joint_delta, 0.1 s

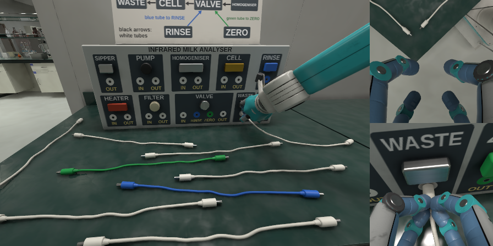R joints 86 46 -116 87 -161 46 75, 654 -268 61, 81 -8 -58, -48 -65 -59, 5, tips 0 -9 121, 6 0 120, 0 10 121, -11 0 122. L joints 95 87 -60 125 -60 101 -26, 330 299 340, 0 0 -100, 0 -100 0, 40, tips 0 27 123, 27 0 123, 0 -27 123, -27 0 123. Torso joints 426. Base. Head -5 26. Camera 169 -7 270, 90 -7 -44, -8 -100 0

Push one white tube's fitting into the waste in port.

R499500500501499500501519t500491502i511500503m500511502r491500502 L500500500500500500500501t500500500i500500500m500500500r500500500 E499500
